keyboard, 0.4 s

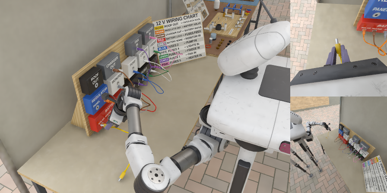R -201 809 850, -53 83 14, 16 -6 99, 16. Base. Camera 1051, -3 61 79, 100 4 0

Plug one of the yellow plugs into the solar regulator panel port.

> d8 f16 w35 i1 e6 l2 x15
